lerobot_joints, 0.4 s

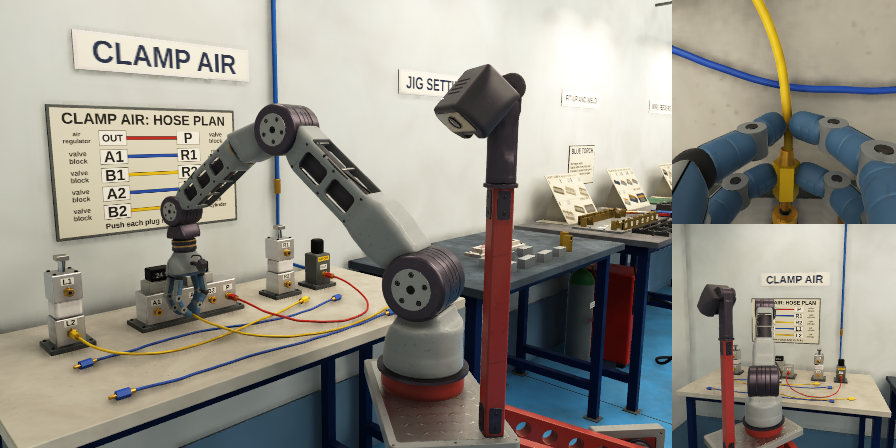R joints 35 42 84 1 56 -78, 806 -361 54, -3 4 -100, 74 67 0, 1, tips 18 -6 148, 18 11 147, -18 14 145, -18 -12 145. Torso joints 386. Base. Camera 524 998 474, -7 -99 -15, -100 7 -1
{"j1.pos": 35.3, "j2.pos": 42.0, "j3.pos": 84.3, "j4.pos": 1.0, "j5.pos": 56.4, "j6.pos": -77.8, "grip.pos": 1, "thumb_x.pos": 18.1, "thumb_y.pos": -5.9, "thumb_z.pos": 148.1, "index_x.pos": 18.4, "index_y.pos": 11.3, "index_z.pos": 147.2, "middle_x.pos": -18.4, "middle_y.pos": 14.5, "middle_z.pos": 145.5, "ring_x.pos": -18.4, "ring_y.pos": -12.2, "ring_z.pos": 145.1, "t1.pos": 386.2, "forward.pos": 0.0, "left.pos": 0.0, "turn_left.pos": 0.0}

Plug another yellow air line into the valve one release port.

{"j1.pos": 35.6, "j2.pos": 43.3, "j3.pos": 81.7, "j4.pos": 1.0, "j5.pos": 57.6, "j6.pos": -78.0, "grip.pos": 0, "thumb_x.pos": 18.5, "thumb_y.pos": 31.6, "thumb_z.pos": 120.3, "index_x.pos": 18.4, "index_y.pos": -36.2, "index_z.pos": 109.1, "middle_x.pos": -18.4, "middle_y.pos": -30.0, "middle_z.pos": 113.8, "ring_x.pos": -18.4, "ring_y.pos": 30.3, "ring_z.pos": 113.6, "t1.pos": 386.2, "forward.pos": 0.0, "left.pos": 0.0, "turn_left.pos": 0.0}
